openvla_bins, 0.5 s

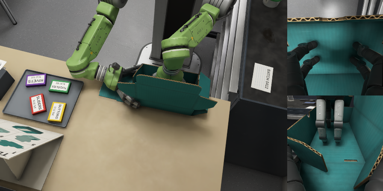R -4 -33 940, 94 31 15, -20 84 -50, 126, tips 18 -84 140, 18 87 138, -18 79 142, -18 -81 142. L 88 -19 944, -3 47 88, 96 24 -10, 71, tips 19 43 146, 18 -44 146, -18 -43 146, -18 41 146. Base. Camera 841, 2 -47 -88

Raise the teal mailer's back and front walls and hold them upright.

128 128 128 128 128 128 255 128 130 129 128 124 130 128 121 131 128 135 130 128 128 128 128 128 128 112 128 128 128 128 129 128 128 128 128 128 129 128 128 128 128
